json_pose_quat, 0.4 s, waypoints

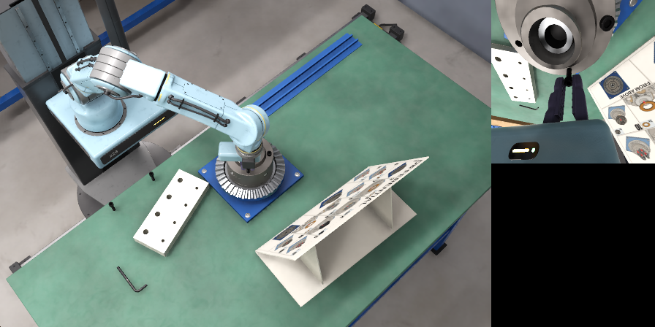R 605 164 154, 0 -1 -100, 71 71 0, 12. Base. Camera 1176 -290 1453, -39 30 -87, 66 75 -4
{"arm": {"position": [0.605, 0.164, 0.154], "rotation": [0.000, 0.382, 0.924, -0.003], "gripper": 0.012}, "base": [0.000, 0.000, 0.000]}

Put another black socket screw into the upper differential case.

{"arm": {"position": [0.605, 0.164, 0.146], "gripper": 0.007}, "base": [0.000, -0.001, 0.000]}
